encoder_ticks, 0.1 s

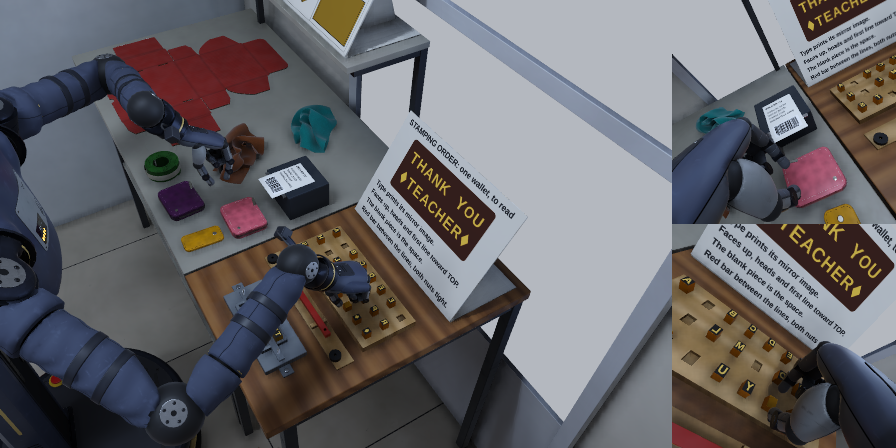R joints 54 45 -48 91 48 -69 27, 645 -265 54, 3 1 -100, 99 13 3, 10, tips 15 30 124, 15 65 126, 6 44 73, -10 40 66, -22 39 59. L joints 74 42 -68 129 50 -92 90, 483 92 142, 3 -24 -97, -99 -13 0, 11, tips 15 -28 124, 15 -65 125, 6 -44 74, -10 -40 66, -22 -39 59. Torso joints 630. Camera 346 -934 1061, 26 63 -73, 92 -38 0
2665,2561,1500,3086,2594,1264,2358,10,15,30,124,15,65,126,6,44,73,-10,40,66,-22,39,59,2888,2529,1270,3512,2614,1000,3070,11,15,-28,124,15,-65,125,6,-44,74,-10,-40,66,-22,-39,59,630

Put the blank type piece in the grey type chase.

2650,2556,1497,3073,2579,1288,2357,10,15,30,124,15,64,126,6,44,75,-10,40,66,-22,39,60,2887,2530,1270,3512,2614,1000,3070,11,15,-28,124,15,-65,125,6,-44,74,-10,-40,66,-21,-39,60,630
